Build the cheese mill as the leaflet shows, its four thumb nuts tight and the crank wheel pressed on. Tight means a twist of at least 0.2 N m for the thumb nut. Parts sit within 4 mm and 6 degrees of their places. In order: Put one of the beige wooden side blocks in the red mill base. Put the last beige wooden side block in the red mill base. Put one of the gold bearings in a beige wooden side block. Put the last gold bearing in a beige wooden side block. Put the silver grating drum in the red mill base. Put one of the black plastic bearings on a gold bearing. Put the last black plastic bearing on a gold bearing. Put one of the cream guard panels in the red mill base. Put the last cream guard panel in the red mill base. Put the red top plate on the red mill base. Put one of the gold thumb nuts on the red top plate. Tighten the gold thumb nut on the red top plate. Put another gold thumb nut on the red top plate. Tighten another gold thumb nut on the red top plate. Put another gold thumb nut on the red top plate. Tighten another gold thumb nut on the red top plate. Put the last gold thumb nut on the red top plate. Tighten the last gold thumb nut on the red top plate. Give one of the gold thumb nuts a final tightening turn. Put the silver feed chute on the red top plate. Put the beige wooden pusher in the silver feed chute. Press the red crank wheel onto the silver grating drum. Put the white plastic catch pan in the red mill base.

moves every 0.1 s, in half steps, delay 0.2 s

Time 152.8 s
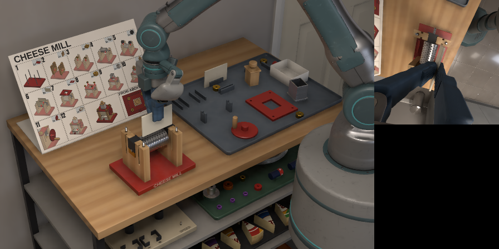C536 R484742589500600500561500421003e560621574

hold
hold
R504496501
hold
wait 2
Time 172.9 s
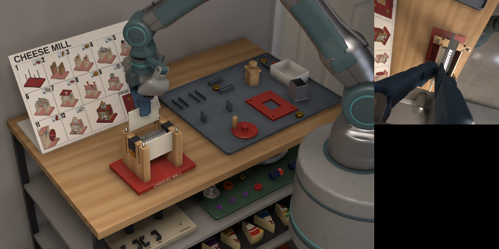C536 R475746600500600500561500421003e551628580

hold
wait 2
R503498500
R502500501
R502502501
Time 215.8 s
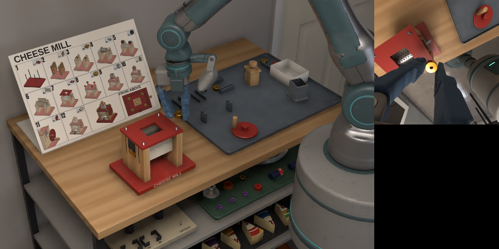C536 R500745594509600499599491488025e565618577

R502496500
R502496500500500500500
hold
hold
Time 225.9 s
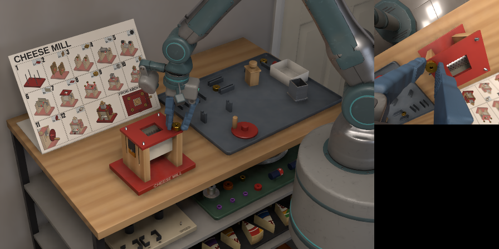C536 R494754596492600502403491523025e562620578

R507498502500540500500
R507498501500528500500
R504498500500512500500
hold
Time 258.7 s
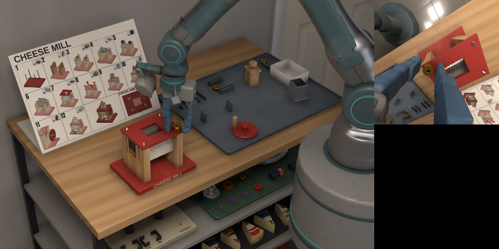C536 R493754593495600500400495505034e560621577

R509498491500424502500
R510498490500424502500
R512498491499424502500
R512498495499424502500
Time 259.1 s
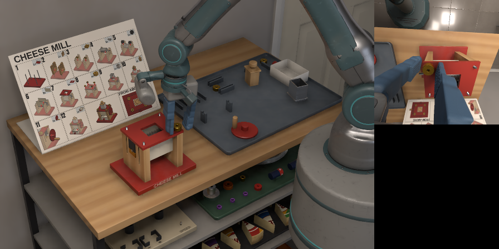C536 R494754591495600497413494451034e561621577

R512496497500424500500
R513496495499424499500
R515498496497424500500
R515498498498424501500
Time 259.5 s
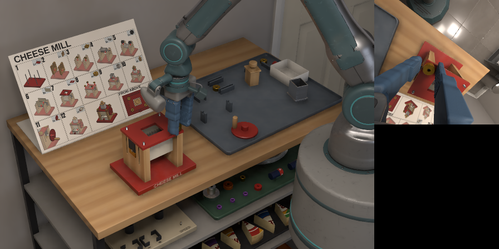C536 R496754590497600494451494413034e561621578

R515498500498424501500
R513498501500424500500
R512498501500424500500
R512498502498424500500
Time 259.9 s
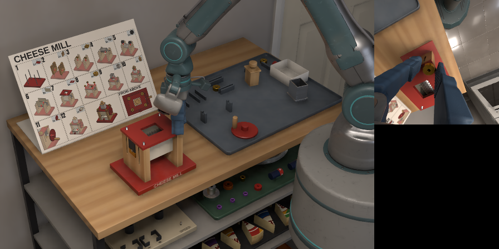C536 R498755590501600493504493400034e561621578

R512498504498424500500
R510498507498424499500
R508498506500424500500
R509498508501424498500
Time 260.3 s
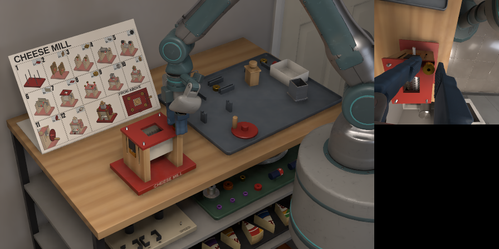C536 R500755591505600493556492417034e560621578

R508498509501424498500
R507498510499424499500
R506498508499424498500
R504496509500424500500
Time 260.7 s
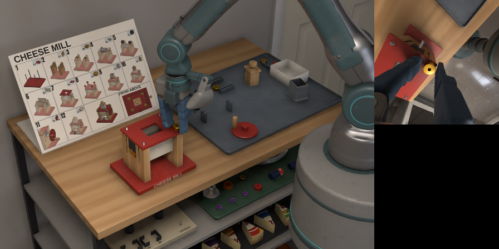C536 R501755593508600496591491459034e560622578

R503496509500424500500
R502496510502424500500
R500498510502424498500
R499498508500424498500
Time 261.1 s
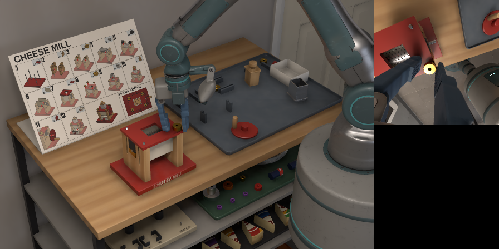C536 R501755595510600501599490513034e559622578

R497498505500424500500
R496496505500430500500
R497496501502454501500
hold
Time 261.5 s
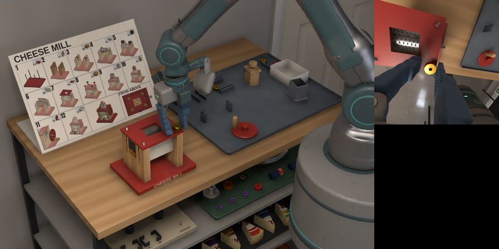C536 R500755597508599506578490562034e559622577

hold
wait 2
R501498498500502500492
hold
hold
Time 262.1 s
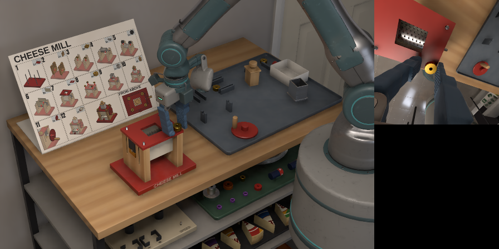C536 R500755597507599508573489568034e559622577

hold
R501498498500500500474
hold
hold
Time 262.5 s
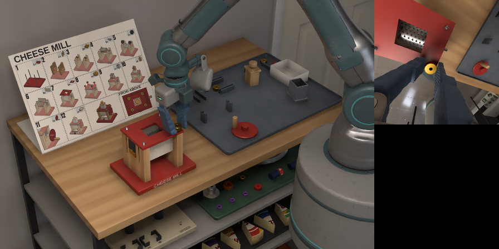C536 R500755597508599508573489568026e559622577

hold
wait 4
R505498497499524502500
R507498495499548502500
R506498495500560500500
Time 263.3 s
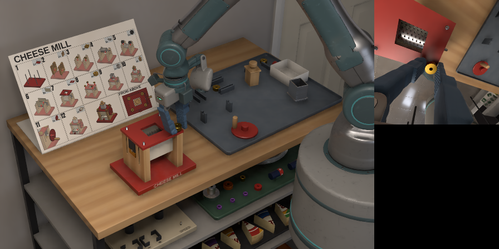C536 R500755597508599508573489567025e559622577

R506498494500560500500
R505498494500560500500
R504498495500560500500
R503498495500558500500
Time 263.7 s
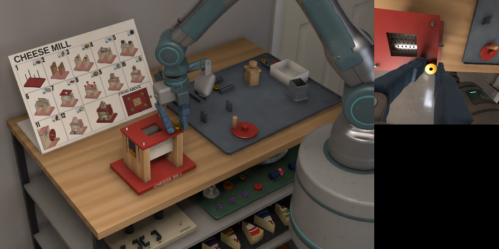C536 R501755595510599503594489531025e559622577

R503498494500558500500
R502498494500560500500
R501498494500560500500
R501498494500558500500
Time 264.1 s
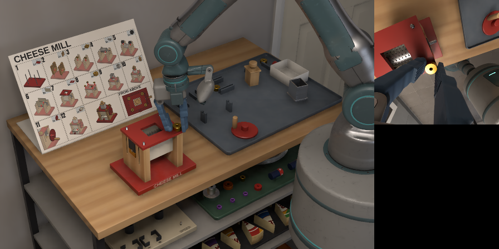C536 R501755594511599499599489489025e558622578

R500498494500558500500
R499498494500560500500
R498498497500560500500
R498498497500558500500
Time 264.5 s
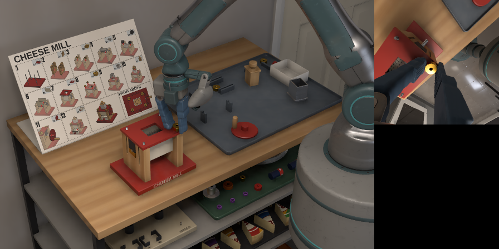C536 R500755593509599495585489449025e559622579

R497498497500558500500
R497498497500560500500
R497498498500560500500
R497498498500558500500
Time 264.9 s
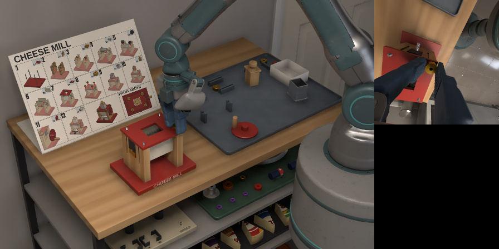C536 R499755592506599491556489418025e559622579

R496498498500558500500
R496498501500560500500
R496498501500560500500
R496498502500558500500
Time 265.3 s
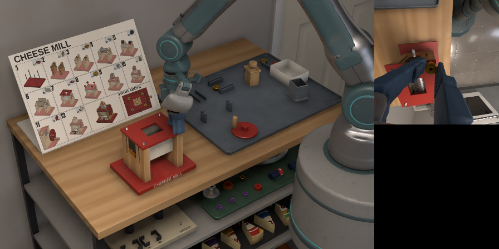C536 R498755591502599490517489402025e560622580

R496498502500558502500
R494498503500558502500
R495498505500558500500
R496496506500558500500
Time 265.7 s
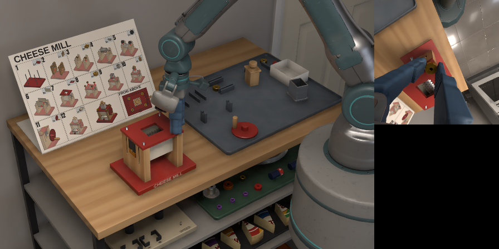C536 R496755591497599490474489404025e561621580

R496496506500558500500
R497496507501558502500
R498498507501558502500
R499496507501560501500
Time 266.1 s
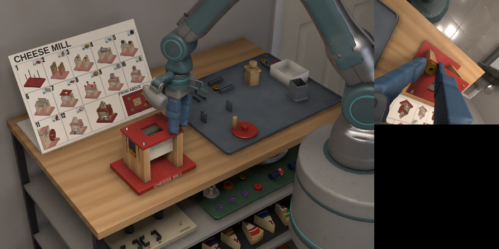C536 R495755592494599491437489423025e561621579

R499496507500560500500
R500496507500558500500
R501496507502558501500
R502496507502558501500
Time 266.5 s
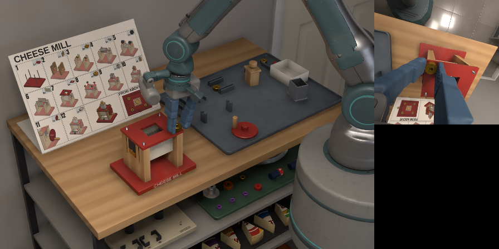C536 R494755593491599494410489457025e562620579

R502496507500558500500
R503498509500558500500
R504498508500558500500
R505498508500560500500
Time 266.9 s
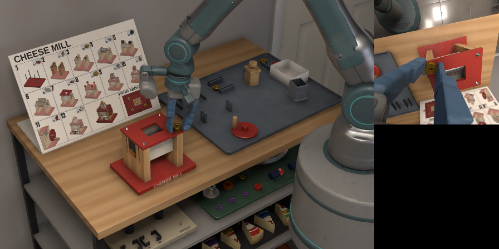C536 R494755595490599499401489498025e562620578

R506498509500560500500
R504498507502558499500
R506498508502558499500
R507498508500558500500
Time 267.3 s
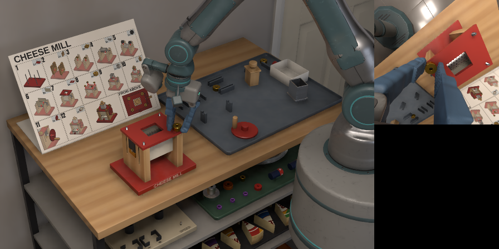C536 R494755596490599503409490540025e562620577

R507498507500558500500
R508498506501558502500
R507498504501560501500
R508498503502560501500
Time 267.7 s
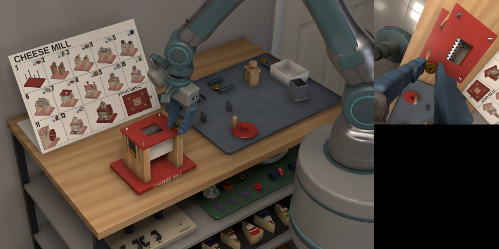C536 R495755597493600507433490573025e562620577

R507498504500556500500
R504498502500534500500
R502498501500514500500
hold
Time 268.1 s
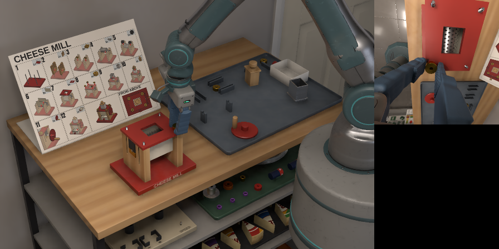C536 R497755598496599509467490594025e561620577

hold
R502498499
hold
R502498499500500500500
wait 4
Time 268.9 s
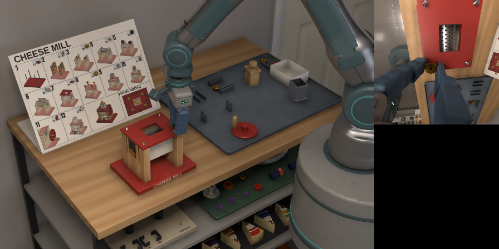C536 R497755598497599510470490595025e561620577

hold
R502498499500500500514
R502498499500500500510
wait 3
R502496501
R501496504500498500500
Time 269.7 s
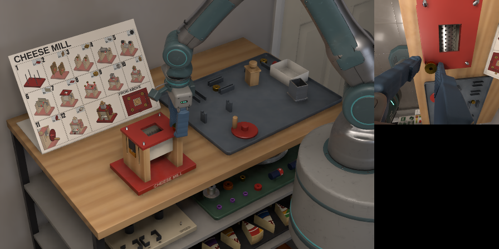C536 R496755598497599510470490595035e561620576

R496496505502478501500
R494498500501448502500
R493498496499428502500
R493496492500422500500
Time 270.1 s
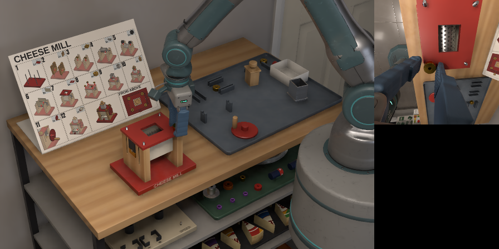C536 R496755599496599510460489591035e561620577

R494496491500422500500
R494496489500422500500
R497498490498422501500
R499498487498420501500
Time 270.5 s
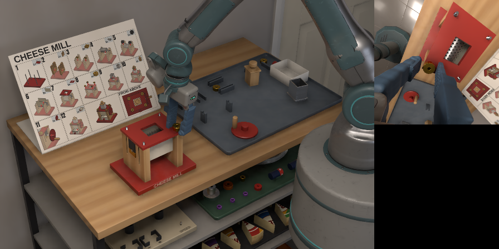C536 R494755597491599506418490556035e562620577

R501496487500420500500
R502496487500420500500
R502496488500422500500
R504498488500422500500
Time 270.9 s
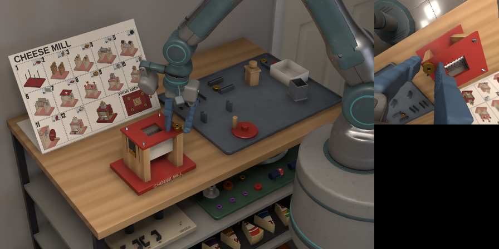C536 R493755595490599500401490502035e562620578

R506498487500420500500
R508498488498420501500
R510496489497422501500
R513496492500422500500
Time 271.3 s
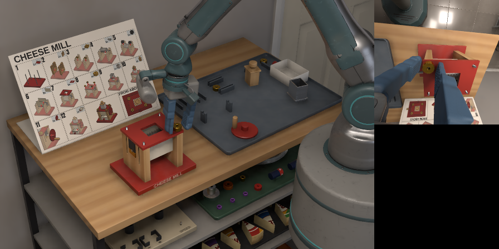C536 R493755592492600495415490448035e561621578

R515498492500420500500
R515498493500420500500
R516498495500422500500
R516498497500422500500
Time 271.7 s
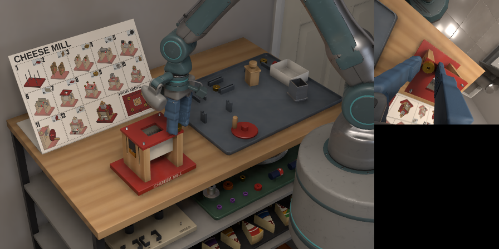C536 R495755590496599490457489410035e561621579

R516498500500420500500
R514498502500420500500
R514498502500422500500
R513496504500422500500
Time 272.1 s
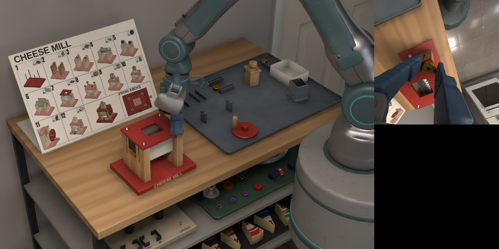C536 R498755590501599490512490401035e560621579

R513496506500422500500
R512496508500422500500
R512498508501422498500
R512496508501420499500
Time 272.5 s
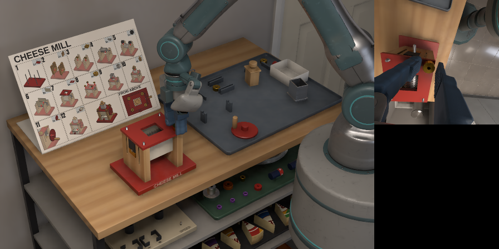C536 R500754591506599492564490424035e560622579

R511496509500420500500
R507496512500422500500
R506498513500422500500
R503498512500422500500
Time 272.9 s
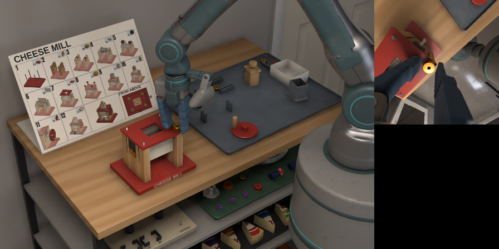C536 R502754593510599497595489471035e559622578

R501498510500422500500
R498496510500422500500
R495496507502422502500
R494496506501422503500
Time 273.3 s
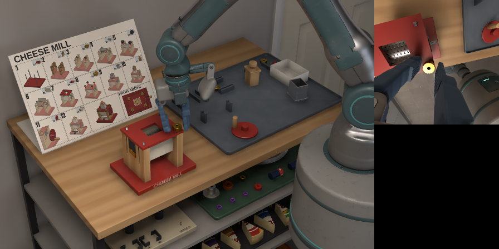C536 R502754595510599502596489526035e559622578

R496496503500442500500
R499498502500472500500
R500498500
hold
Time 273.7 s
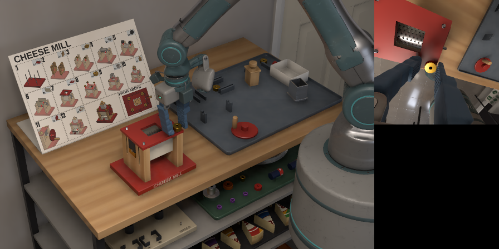C536 R500754597508599507573490567035e560622577

hold
R504498498500500500491
hold
R503498500
hold
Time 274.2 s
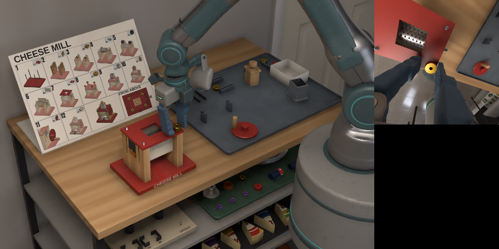C536 R500754597507599507573490568035e560622577

hold
R503498500500500500474
hold
hold
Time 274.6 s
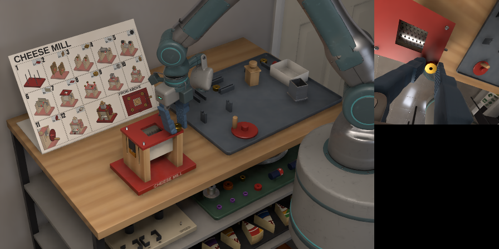C536 R500754597508599507573490568025e559622577

hold
hold
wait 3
R505496497500524500500
R507496495500548500500
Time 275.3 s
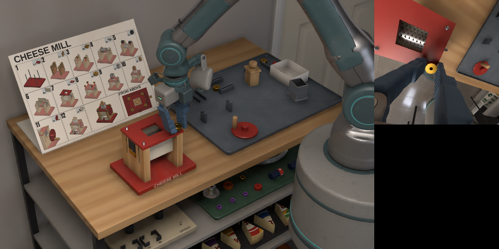C536 R500754597508599507573489568024e559622577

R508498493500558500500
R507498493500558500500
R506498492500560500500
R505498491500560500500
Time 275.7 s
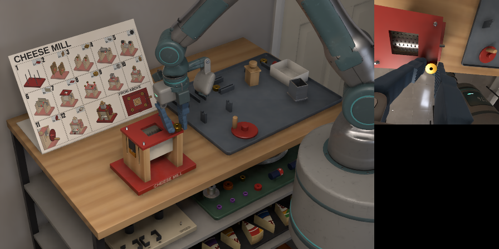C536 R500754596510599504593489536024e559622577

R504498493500558500500
R503498492500558500500
R502498492500560500500
R501498492500560500500
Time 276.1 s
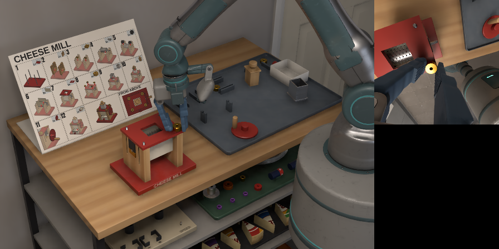C536 R501754594511599500599489494024e559622578

R500498492500558500500
R499498492500558500500
R497498493500558500500
R496498493500558500500
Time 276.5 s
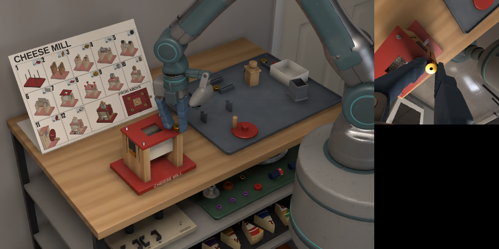C536 R500754593510599495588489453024e559622579

R495498494500558500500
R495498494501558501500
R494498495500558503500
R493498495499558502500
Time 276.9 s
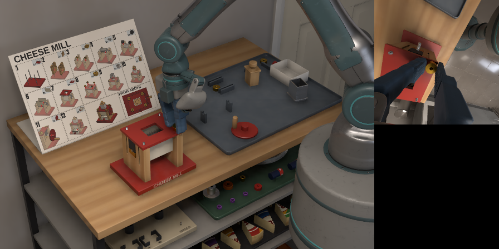C536 R499754592507599492560489421024e559622579

R492498498499560502500
R492498499500560500500
R492498500500558500500
R492498501500558502500
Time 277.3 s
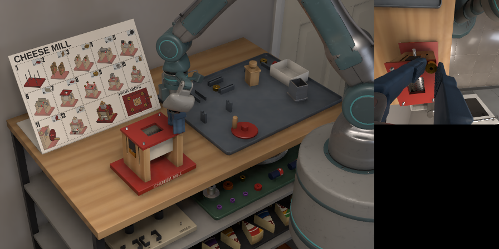C536 R498754591503599490521489403024e559622579

R492498501502558502500
R492498502502558502500
R492496503500558502500
R493496504500558502500
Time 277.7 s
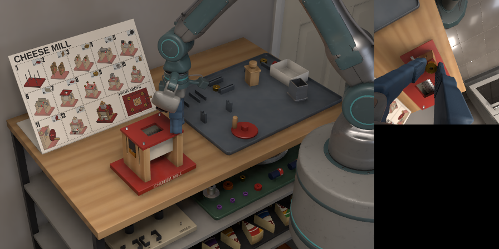C536 R496754591499599490480490403024e560622579

R492496503501558502500
R493496504501558502500
R494496506501558502500
R495496507501558502500
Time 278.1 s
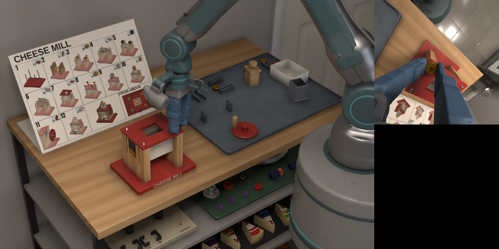C536 R495754592495599491441490420024e561621579

R496496507501558501500
R496496507502558501500
R497496508502560501500
R497496510502560501500
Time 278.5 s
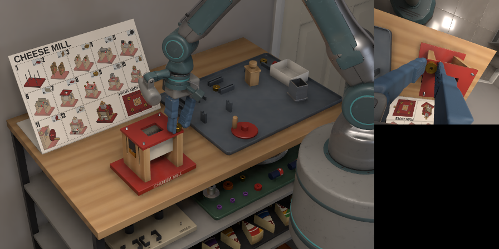C536 R494754593492599494413490451024e562620579

R498496510502558501500
R499496510502558501500
R500496510502558500500
R502496510500558500500
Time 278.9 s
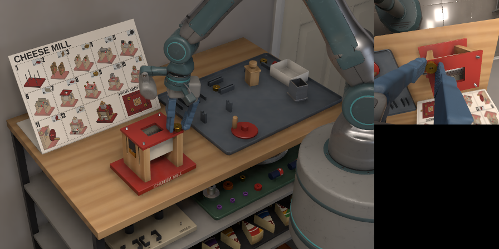C536 R494754594490600499401490492024e562620578

R503494510500558502500
R503494508502558502500
R504494507502558499500
R505496507500558500500
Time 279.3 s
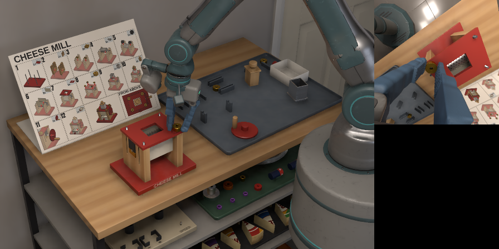C536 R494754596490599503407490534024e563620578

R506496508500560500500
R507494507501560502500
R508496506501558502500
R507496507500558500500
